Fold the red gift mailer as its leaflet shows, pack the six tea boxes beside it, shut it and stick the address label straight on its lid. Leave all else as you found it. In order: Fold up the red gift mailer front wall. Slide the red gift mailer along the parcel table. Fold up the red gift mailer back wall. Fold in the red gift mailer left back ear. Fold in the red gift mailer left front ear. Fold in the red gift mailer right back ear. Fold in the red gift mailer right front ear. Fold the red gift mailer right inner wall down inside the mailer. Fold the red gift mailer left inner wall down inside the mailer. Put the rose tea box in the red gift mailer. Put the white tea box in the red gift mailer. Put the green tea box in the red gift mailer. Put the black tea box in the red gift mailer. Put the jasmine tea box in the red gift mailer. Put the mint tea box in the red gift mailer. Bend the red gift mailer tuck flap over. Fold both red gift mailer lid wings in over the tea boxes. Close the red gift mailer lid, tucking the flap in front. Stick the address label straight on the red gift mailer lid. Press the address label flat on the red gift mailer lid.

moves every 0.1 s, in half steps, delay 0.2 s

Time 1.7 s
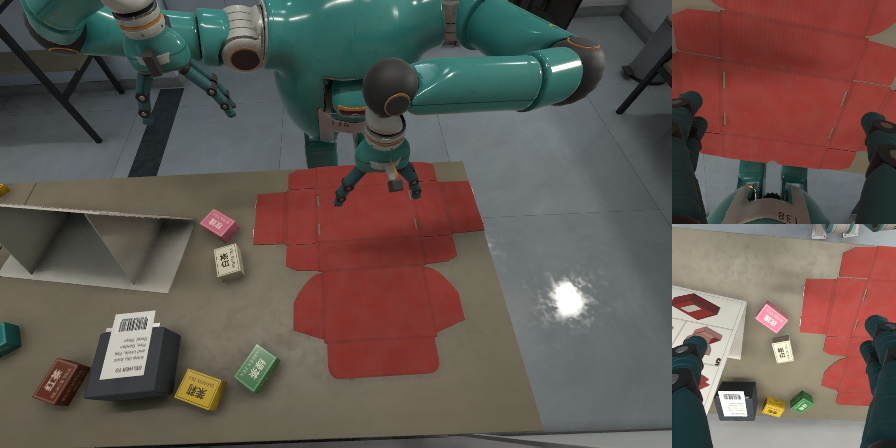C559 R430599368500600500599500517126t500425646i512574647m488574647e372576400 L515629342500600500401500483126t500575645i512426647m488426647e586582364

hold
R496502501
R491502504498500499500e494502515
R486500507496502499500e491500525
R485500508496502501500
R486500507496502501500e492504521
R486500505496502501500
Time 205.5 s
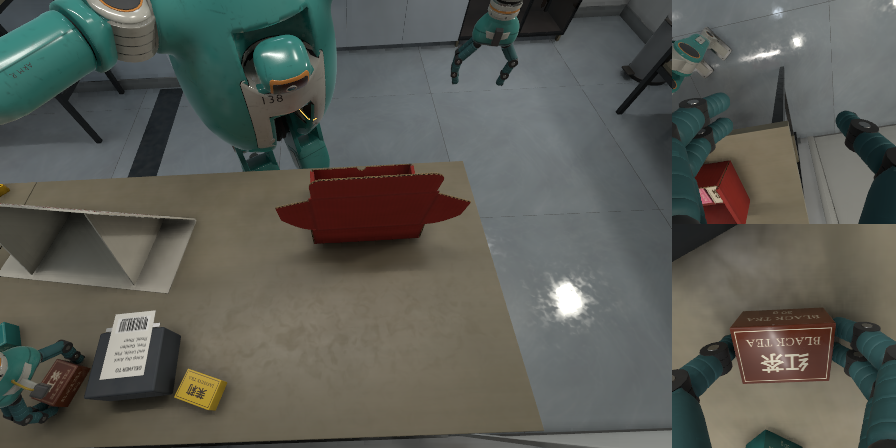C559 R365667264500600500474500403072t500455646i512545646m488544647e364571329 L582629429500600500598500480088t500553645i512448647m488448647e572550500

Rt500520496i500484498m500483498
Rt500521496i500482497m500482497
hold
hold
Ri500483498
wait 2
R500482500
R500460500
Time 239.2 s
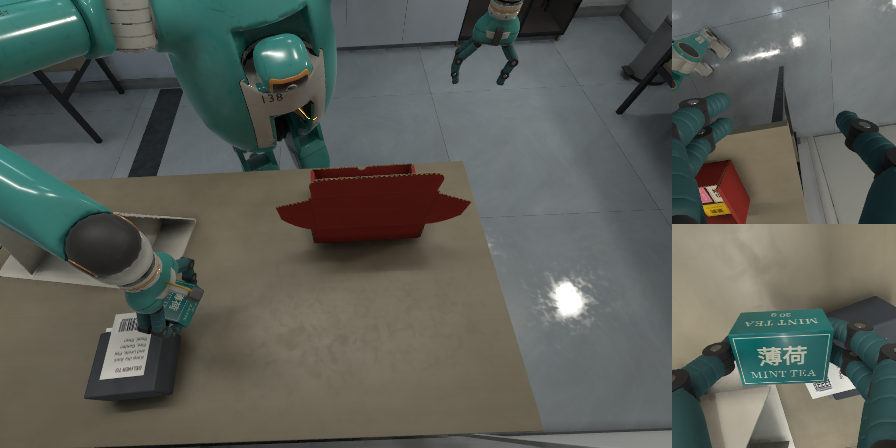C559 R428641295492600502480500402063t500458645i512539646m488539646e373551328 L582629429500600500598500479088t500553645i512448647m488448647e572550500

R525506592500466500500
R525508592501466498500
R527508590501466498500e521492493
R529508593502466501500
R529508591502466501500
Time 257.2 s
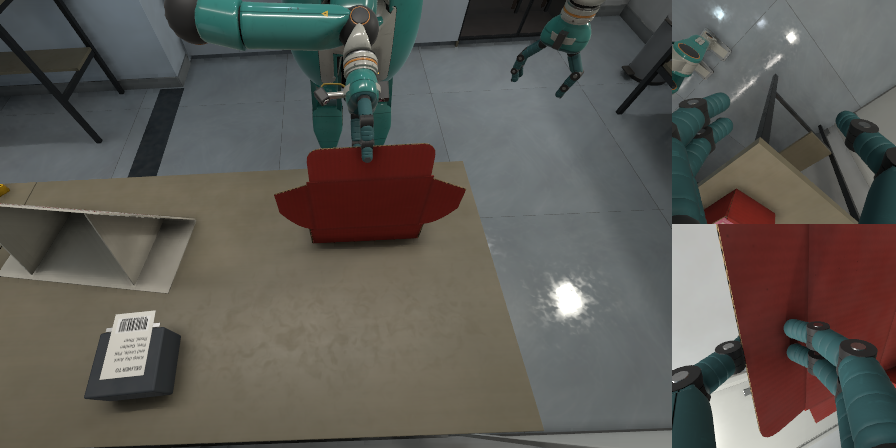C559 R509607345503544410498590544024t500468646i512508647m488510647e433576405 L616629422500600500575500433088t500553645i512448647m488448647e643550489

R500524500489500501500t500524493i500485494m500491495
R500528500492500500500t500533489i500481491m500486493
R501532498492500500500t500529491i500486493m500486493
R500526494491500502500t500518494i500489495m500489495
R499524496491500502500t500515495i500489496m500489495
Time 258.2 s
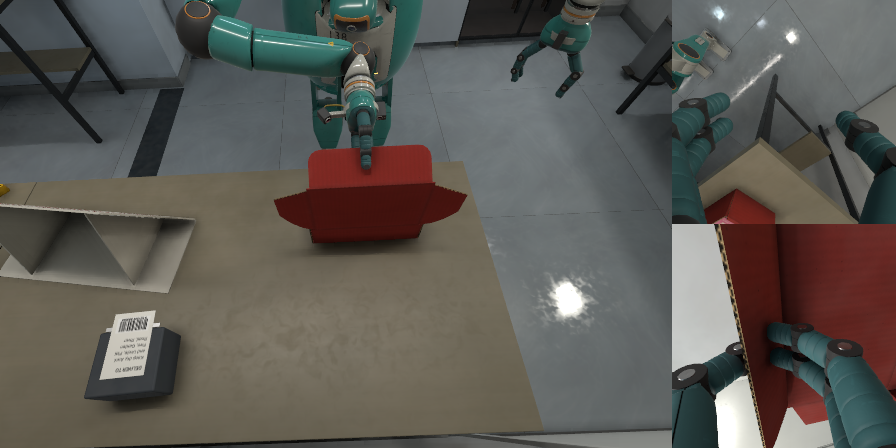C559 R509614345504523403500597523000t500479643i512495642m488495641e434584406 L616629422500600500575500433088t500553645i512448647m488448647e643550489

Ri500492496
R499512498501500502500
R500522500498500501500t500520492
R499530502494502500500
R499534502492502500500
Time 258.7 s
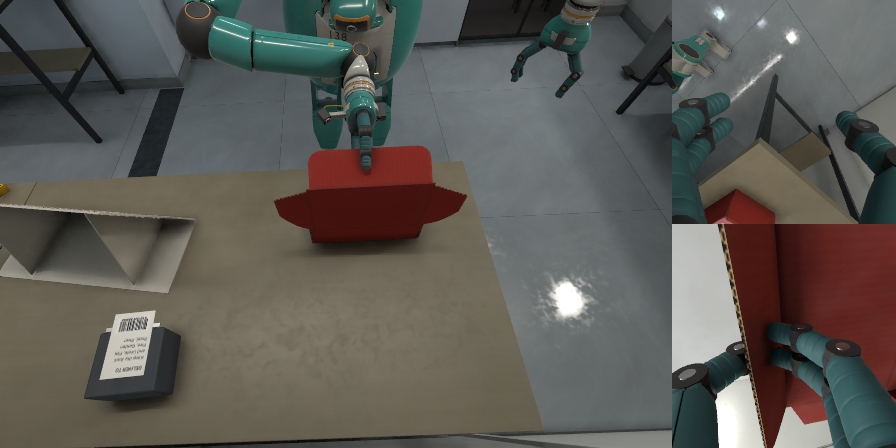C559 R509614346504523403499597523000t500479644i512494643m488494642e434585406 L616629422500600500575500434088t500553645i512448647m488448647e643550489

R499532498491500502500
R499524498496500501500t500519493i500491495m500491494
Rt500518493m500490494
Ri500490494m500489493
hold
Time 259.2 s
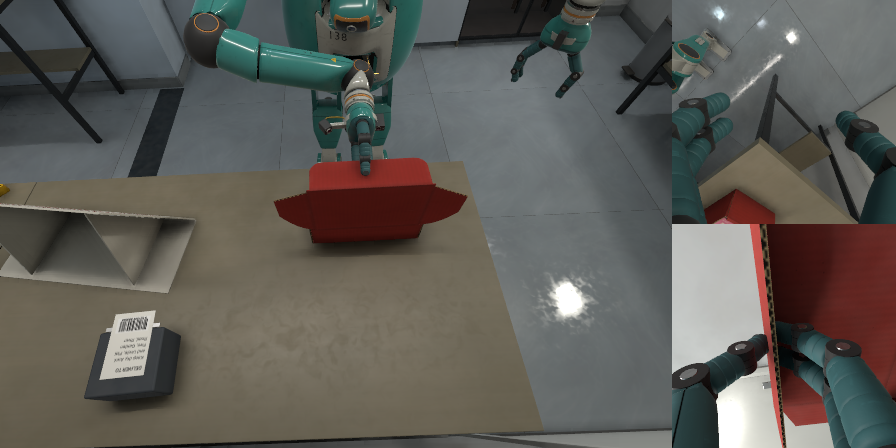C559 R509619346504515401500599515000t500481643i512496644m488496643e435590406 L616629422500600500575500434088t500553645i512448647m488448647e643550489

R501500496t500512496i500493496m500493496
R502474492512500503500t500503499i500498499m500498499
R503452488520500501500t500499500i500501500m500501500
R504450493527500501500t500498500i500503500m500503500
R501458504531500502500t500500499i500501500m500501500
R495456526531500502500t500499500i500500499m500501500
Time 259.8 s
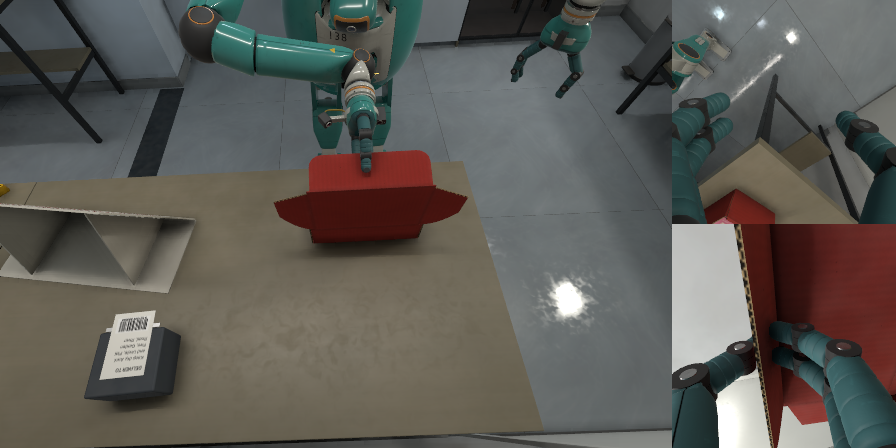C559 R509614345503522403499598522000t500479644i512496644m488497643e434585406 L616629422500600500575500434088t500553645i512448647m488448647e643550489

R484454543527500501500t500492500i500511500m500512500
R468454556518500501500t500481502i500532501m500532502
R457462553513500499500t500484502i500529502m500528503
R455484529512500493500t500492501i500521502m500520502
R456502509514498485500t500501500
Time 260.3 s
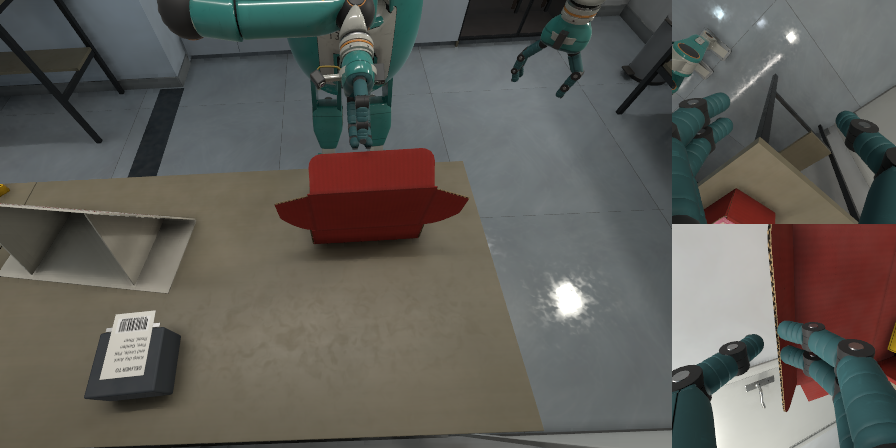C559 R506602353503545411498589545021t500471644i512509645m488509644e429574406 L616629422500600500575500433088t500553645i512448647m488448647e643550489

R458512501517498484500t500504500
R461510500517498484500t500506500
R461510500517496484500m500501500
R460510502515496483500
R460510502515498483500
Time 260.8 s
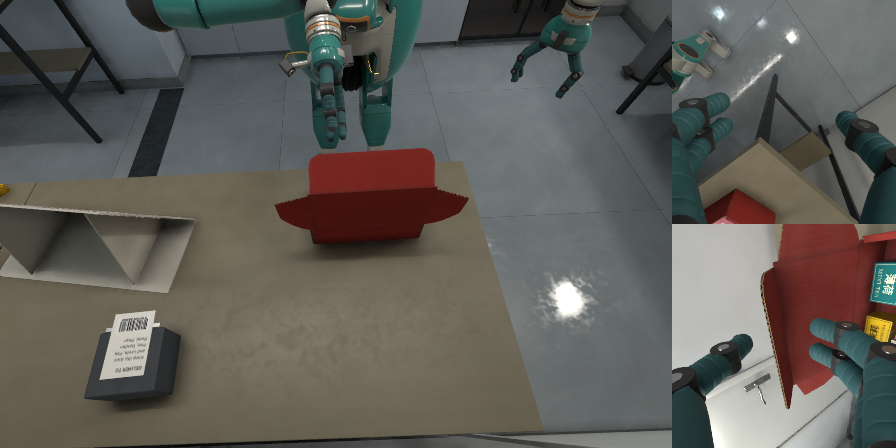C559 R495601358510555417506583555047t500465645i512529647m488529646e414573411 L616629422500600500575500433088t500553645i512448647m488448647e643550489

R459510499516498486500
R459510499516496486500
R461510498517496484500
R461512490517496482500
R460512481517496482500
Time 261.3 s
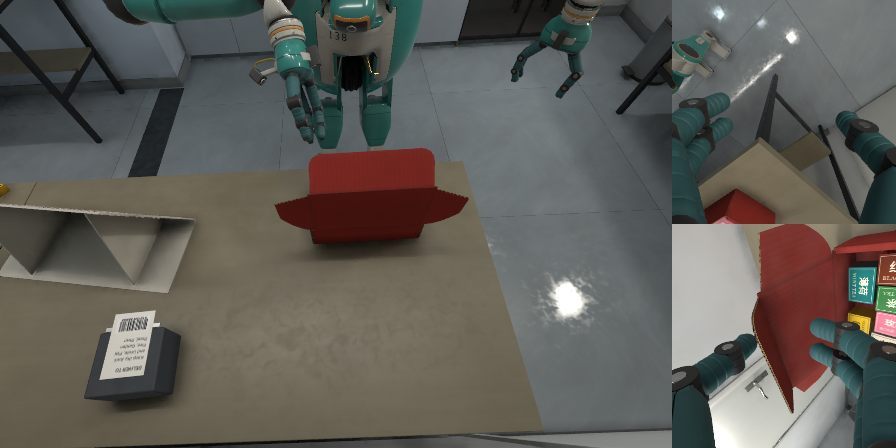C559 R484604358522565427517571568044t500469645i512529647m488530646e399574420 L616629422500600500575500434088t500553645i512448647m488448647e643550489

R461512477517496482500
R461512477517498482500
R460512479517498482500
R462512479517496482500
R462512479517496482500
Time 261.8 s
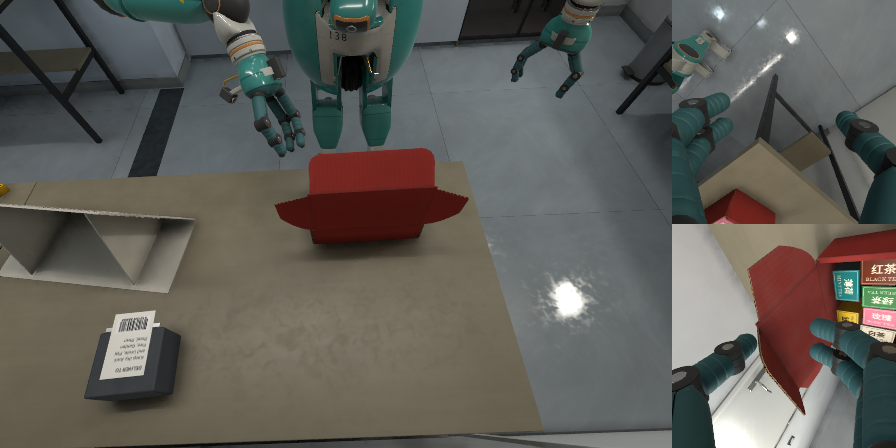C559 R473607354536571440526555580044t500469645i512529647m488530646e389574429 L616629422500600500575500434088t500553645i512448647m488448647e643550489

R461512477517496482500
R461512477517496482500e492506508
R469512477517498482500
R486512475515498483500
R502514476514496485500
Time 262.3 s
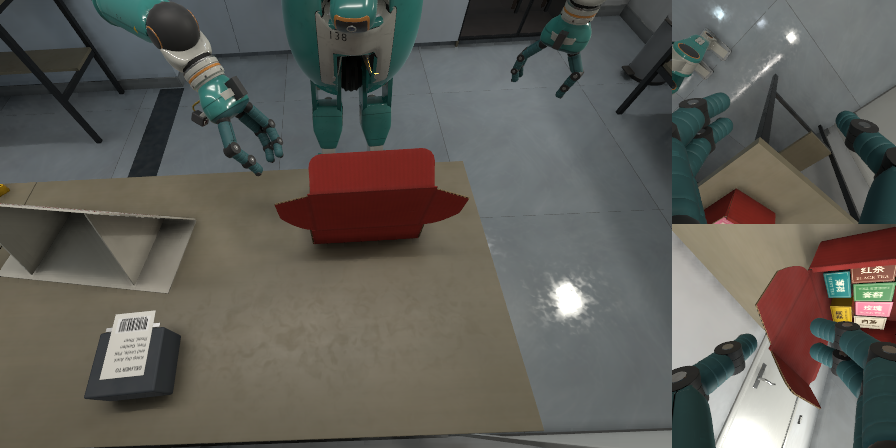C559 R463610348551572453530536588044t500469645i512529647m488530646e385576433 L616629422500600500575500434088t500553645i512448647m488448647e643550489

R509516475514496485500
R508514477512498487500
hold
R501502498502500499500
R500500500
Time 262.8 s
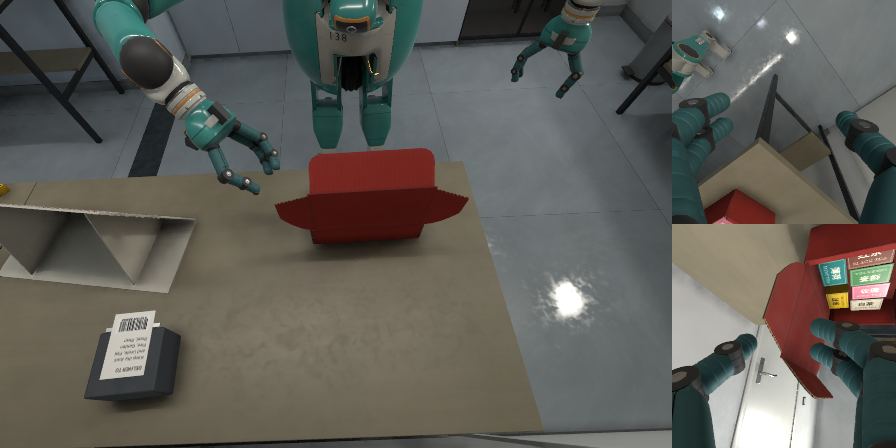C559 R463614342562570464532519593044t500469645i512529647m488530646e390581428 L616629422500600500575500434088t500553645i512448647m488448647e643550489

hold
hold
L496500499499502502500
L489500495498504506500
L479502492497506510500
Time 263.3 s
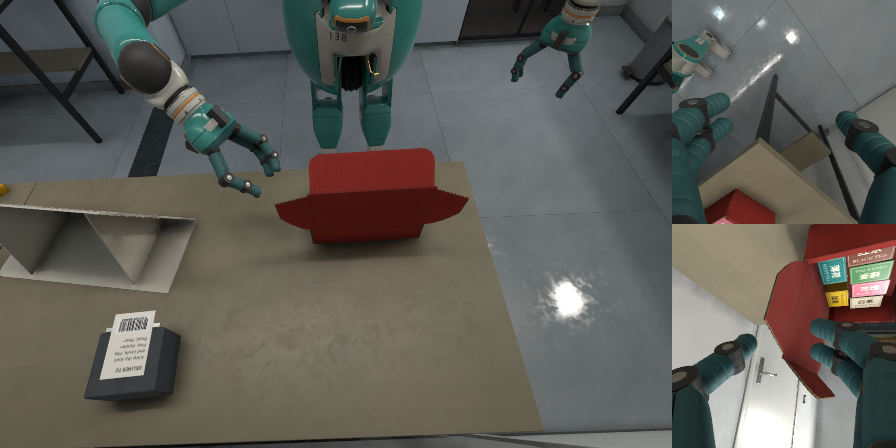C559 R463614342563570465532518593044t500469645i512529647m488530646e391582427 L616629422500600500575500433088t500553645i512448647m488448647e643550489

L470502488496508515500
L461500483494512521500
L452498477493514525500
L443494472490516530500
L434490468487518534500
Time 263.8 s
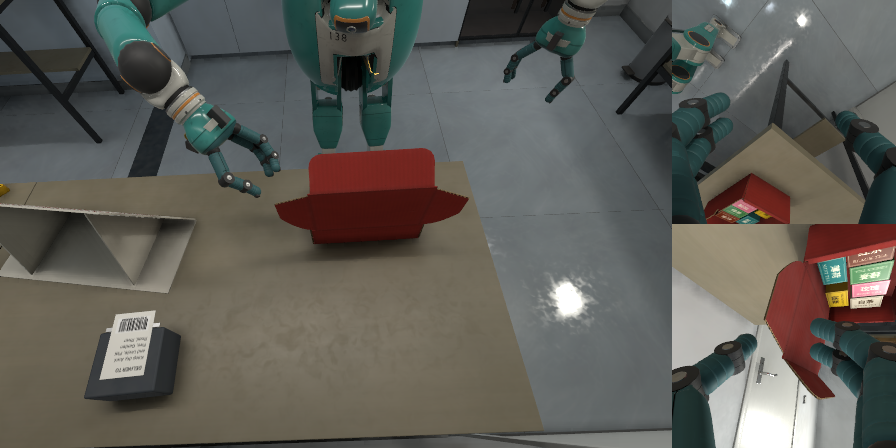C559 R463614342563570465532518593044t500469645i512529647m488530646e391582427 L609630419488599497569507428088t500553645i512448647m488448647e643551488

L429484462484520537500
L425476457479518540500
L424466451474516543500
L426456445469514546500
L427448439465512544500e502522478
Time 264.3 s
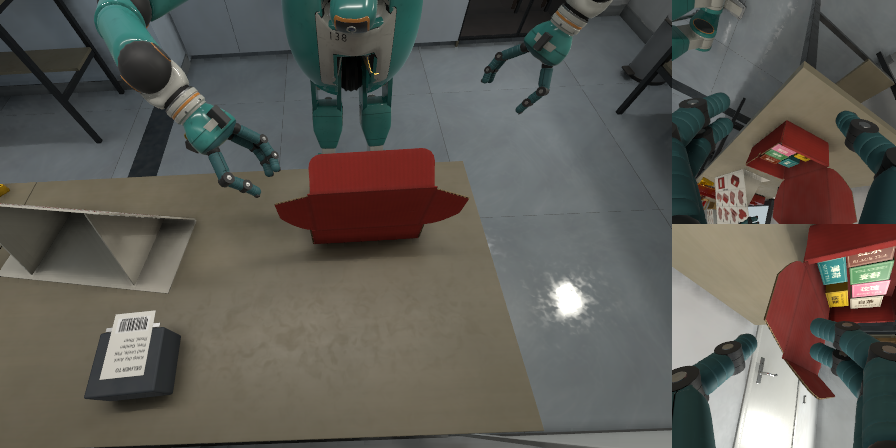C559 R463614342563570465532518593044t500469645i512529647m488530646e391582427 L590626410456589489552516416088t500553645i512448647m488448647e644556483

L434440430461508543500
L442434424459502545500e501528473
Re501494502 L456426418456494542500
L469426415457488538500e497530472
L485426409457480536500e495528472
